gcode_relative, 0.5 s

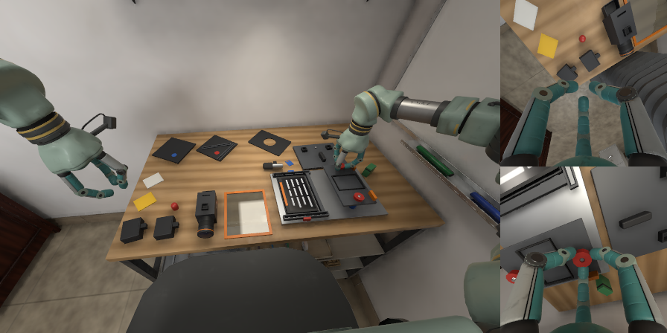R 541 -388 860, 0 0 -100, 64 -77 0, 24, tips 0 -22 146, 15 10 146, -17 9 146. L 403 284 998, 0 -18 -98, 0 -98 18, 20, tips 0 18 147, 16 -9 147, -15 -9 147. Base. Head -6 46. Camera 105 -8 1336, 69 -7 -72, -10 -100 0

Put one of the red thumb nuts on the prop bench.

T1 G91 G1 X0.0 Y0.7 Z3.0 A-0.1 B0.1 C7.1 S8.6
T1 M100 (thumb) -1.0 -2.0 0.8
T1 M100 (index) 2.2 0.5 1.1
T1 M100 (middle) -2.0 2.6 1.4
T2 G91 G1 X0.0 Y0.0 Z0.0 A0.0 B0.0 C0.0 S19.6
